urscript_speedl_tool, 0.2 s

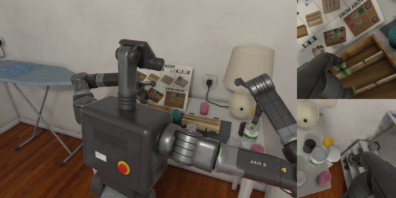R 452 505 692, 0 100 0, 88 0 47, 96, tips 15 -12 123, 21 106 124, 4 106 125, -13 107 122, -28 104 102. L -50 621 1048, -2 99 -12, -29 -12 -95, 28, tips 15 -25 125, 24 -69 125, 6 -68 126, -10 -40 66, -22 -39 60. Camera 738, -2 48 88, 100 4 0

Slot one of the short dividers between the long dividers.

speedl(in_tool([0.001, -0.002, -0.001, 0.00, 0.00, 0.00]), a=5) # right
rq_move(0) # right
set_thumb([0.000, 0.000, 0.000]) # right
set_index([0.000, 0.000, 0.000]) # right
set_middle([0.000, 0.000, 0.000]) # right
set_ring([0.000, 0.000, 0.000]) # right
set_little([0.000, 0.000, 0.000]) # right
speedl(in_tool([0.098, -0.014, -0.022, 0.04, -0.02, 0.09]), a=5) # left
rq_move(204) # left
set_thumb([0.000, -0.029, 0.000]) # left
set_index([0.002, 0.022, 0.002]) # left
set_middle([0.000, 0.025, 0.000]) # left
set_ring([0.000, 0.000, 0.000]) # left
set_little([0.000, 0.000, 0.000]) # left
